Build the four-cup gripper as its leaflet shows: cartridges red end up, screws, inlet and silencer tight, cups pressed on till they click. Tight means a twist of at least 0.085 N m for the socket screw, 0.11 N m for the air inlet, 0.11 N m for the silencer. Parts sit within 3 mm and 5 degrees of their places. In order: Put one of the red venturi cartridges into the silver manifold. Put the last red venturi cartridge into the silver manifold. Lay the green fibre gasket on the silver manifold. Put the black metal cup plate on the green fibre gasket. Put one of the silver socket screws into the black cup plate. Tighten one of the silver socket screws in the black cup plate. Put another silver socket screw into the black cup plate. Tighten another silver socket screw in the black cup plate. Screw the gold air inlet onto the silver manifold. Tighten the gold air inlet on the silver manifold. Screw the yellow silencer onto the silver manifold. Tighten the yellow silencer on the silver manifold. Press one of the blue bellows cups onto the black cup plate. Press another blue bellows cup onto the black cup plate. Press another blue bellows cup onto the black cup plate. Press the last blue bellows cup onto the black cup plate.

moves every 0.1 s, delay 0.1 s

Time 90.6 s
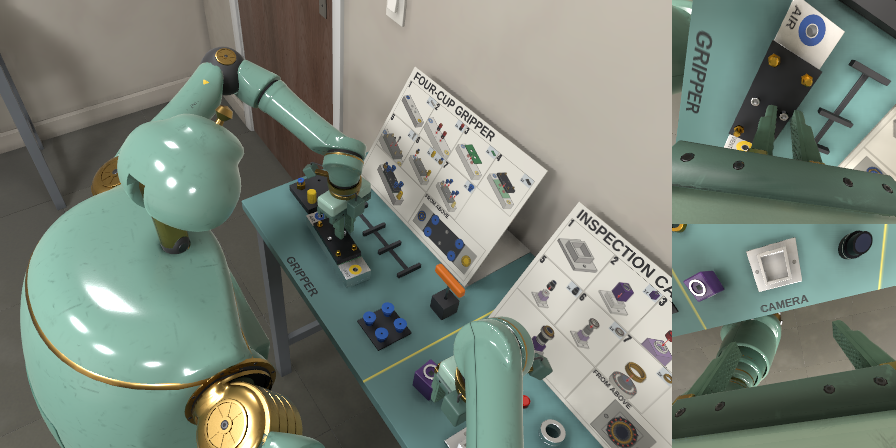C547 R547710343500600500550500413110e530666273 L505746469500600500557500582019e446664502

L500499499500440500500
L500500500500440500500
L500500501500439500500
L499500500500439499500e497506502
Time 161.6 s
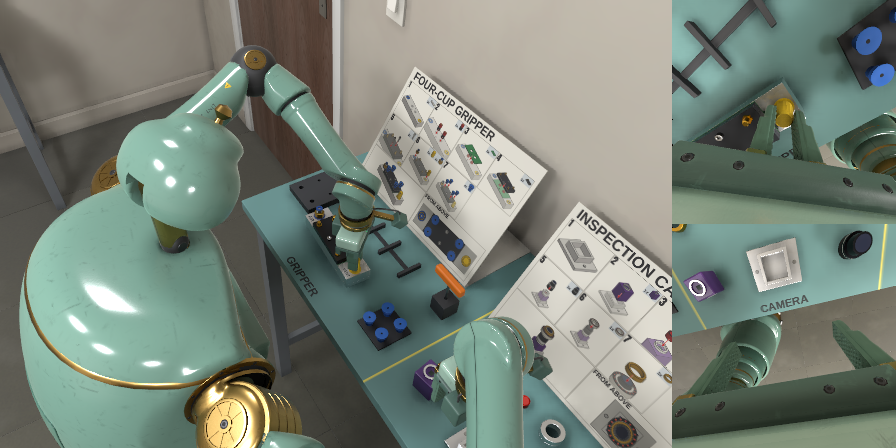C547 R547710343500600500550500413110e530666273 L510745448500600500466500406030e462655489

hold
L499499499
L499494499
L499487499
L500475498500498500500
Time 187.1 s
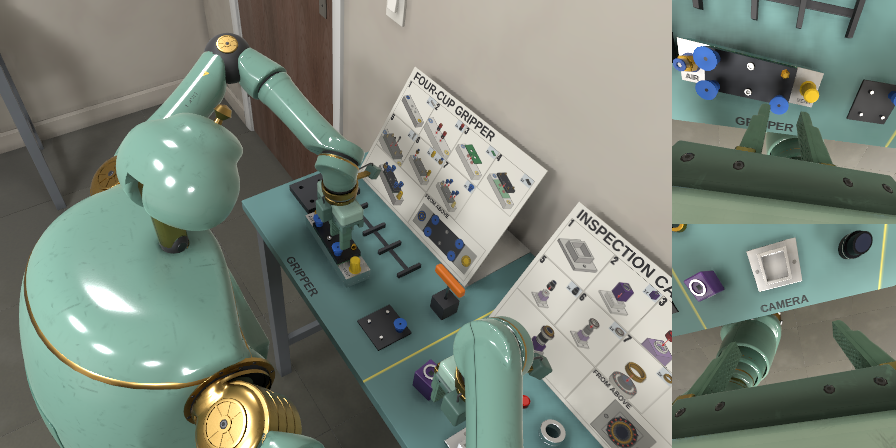C547 R547710343500600500550500413110e530666273 L505733450500600500544500410033e456653493

L531510460500498500500
L530511460500498500500
L530511459499498499500
L530511459499498499500
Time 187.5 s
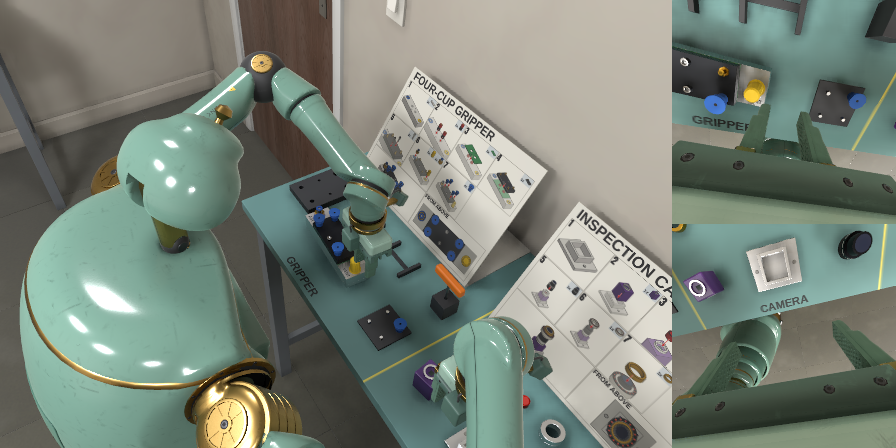C547 R547710343500600500550500413110e530666273 L517737433499600501547501412033e473658480

L530512461500498499500
L527512465500498499500
L522513470
L514513481499499499500
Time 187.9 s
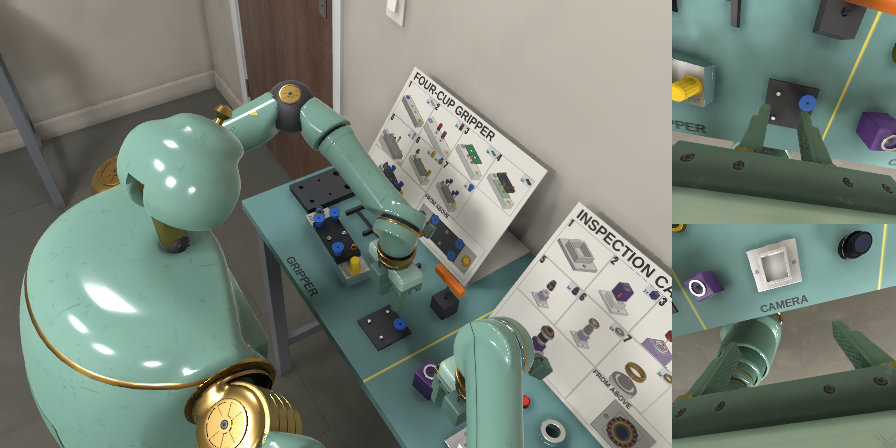C547 R547710343500600500550500413110e530666273 L529742418499600501549501413033e484663465

L506512492
L502507498
hold
hold
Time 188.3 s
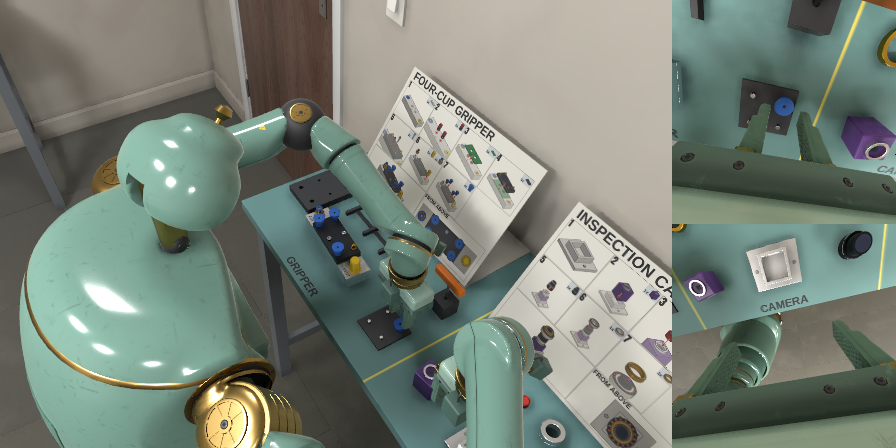C547 R547710343500600500550500413110e530666273 L532746414500600500550500413033e485666463

hold
L499503501
L499507501
L499508500
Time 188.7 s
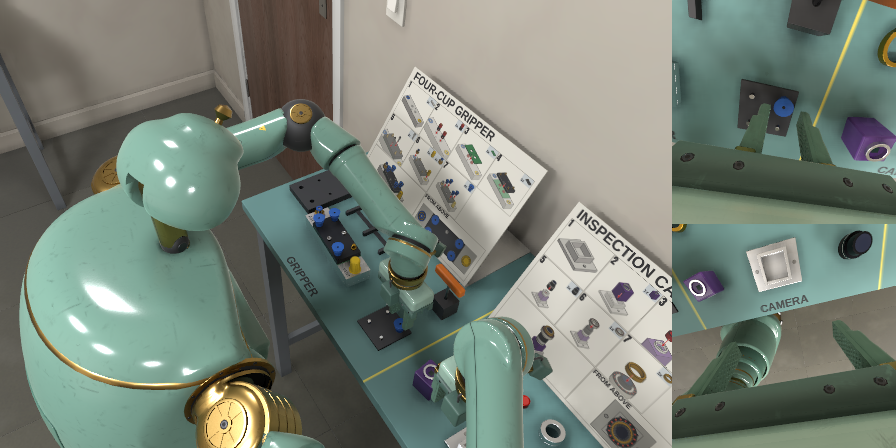C547 R547710343500600500550500413110e530666273 L532748414500600500550500413033e485667463

L500509500
L500513500
L499517500
L499512500
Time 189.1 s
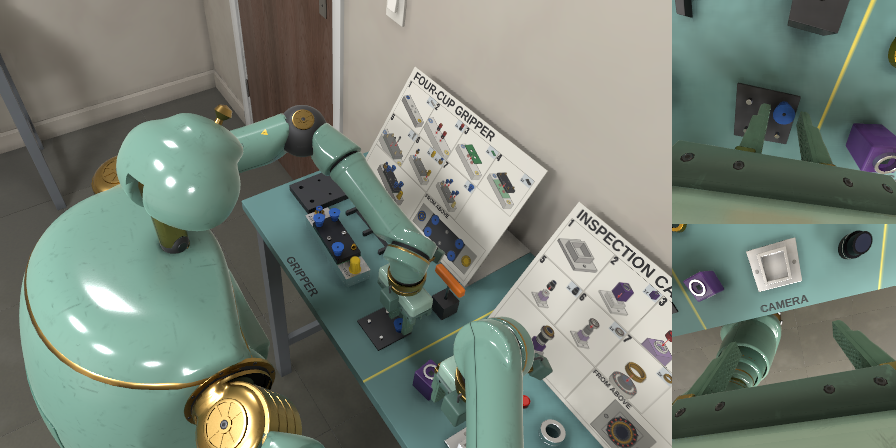C547 R547710343500600500550500413110e530666273 L532753414500600500550500413033e486670463

hold
hold
L500499500501500500484
hold
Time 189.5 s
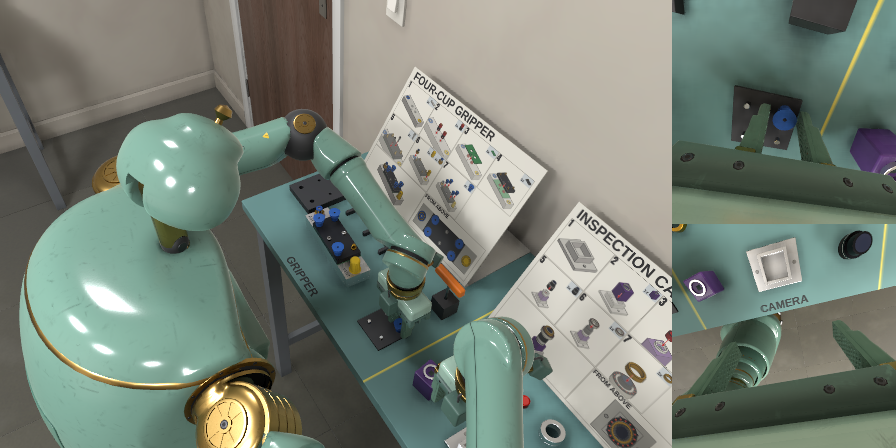C547 R547710343500600500550500413110e530666273 L532754414500600500550500413025e486671462

L500500500500500500500
L499499500500500500492
L499498500
L499493500
